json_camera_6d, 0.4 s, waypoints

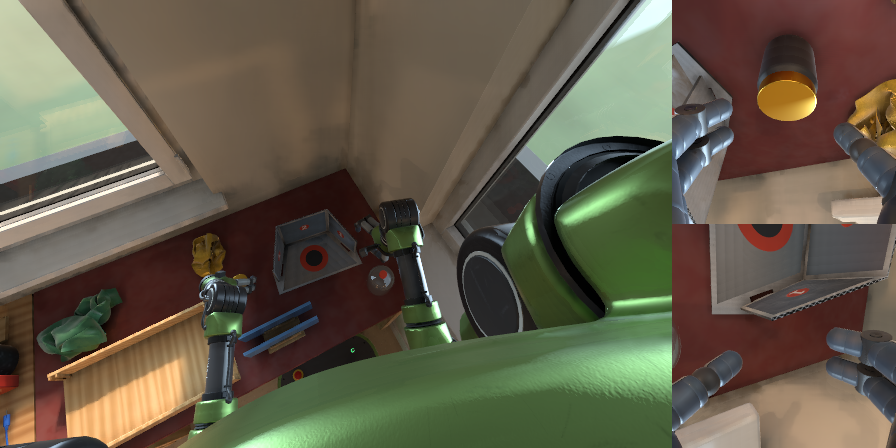R 92 44 873, -36 1 93, -45 -88 -17, 60, tips 0 -39 137, 12 38 138, -12 38 139. L -304 171 886, 7 3 100, -99 -13 7, 76, tips 0 47 145, 12 -46 147, -12 -46 147. Base. Camera 967, 0 -46 -89
{"right": {"position": [0.092, 0.044, 0.873], "rotation": [-0.816, 0.484, -0.316, -0.453, -0.875, -0.169], "gripper": 0.060, "thumb": [0.000, -0.039, 0.137], "index": [0.012, 0.038, 0.138], "middle": [-0.012, 0.038, 0.139]}, "left": {"position": [-0.304, 0.171, 0.886], "rotation": [-0.135, 0.991, -0.017, -0.988, -0.134, 0.073], "gripper": 0.076, "thumb": [0.000, 0.047, 0.145], "index": [0.012, -0.046, 0.147], "middle": [-0.012, -0.046, 0.147]}, "base": [0.000, 0.000, 0.000]}

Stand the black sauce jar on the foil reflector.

{"right": {"position": [0.143, 0.049, 0.871], "rotation": [-0.818, 0.495, -0.293, -0.465, -0.869, -0.170], "gripper": 0.060, "thumb": [0.000, -0.039, 0.137], "index": [0.012, 0.038, 0.138], "middle": [-0.012, 0.038, 0.138]}, "left": {"position": [-0.304, 0.172, 0.887], "rotation": [-0.134, 0.991, -0.020, -0.989, -0.133, 0.069], "gripper": 0.076, "thumb": [0.000, 0.047, 0.145], "index": [0.012, -0.046, 0.147], "middle": [-0.012, -0.046, 0.146]}, "base": [0.000, 0.000, -0.001]}
